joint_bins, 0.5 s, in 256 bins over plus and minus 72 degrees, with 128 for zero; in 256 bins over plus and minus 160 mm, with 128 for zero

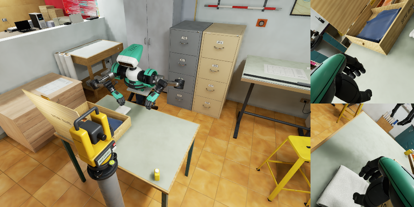R joints 85 30 -61 113 88 -75 -12, 423 57 901, 0 4 -100, 1 100 4, 39, tips 15 20 124, 21 74 125, 4 74 125, -12 75 122, -28 77 109. L joints 119 98 -76 110 107 -78 -14, 455 409 1003, 3 -2 -100, -88 47 -3, 41, tips 15 -19 124, 21 -74 125, 4 -75 125, -12 -75 122, -28 -78 109. Torso joints 141. Base. Camera 1440 989 1862, -71 -39 -59, -47 88 -1

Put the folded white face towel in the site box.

118 120 116 120 113 139 124 105 128 128 128 128 128 128 128 128 128 128 128 128 128 128 128 128 128 128 128 128 128 128 108 128 128 128 128 128 128 128 128 128 128 128 128 128 128 128 128 128 128 128
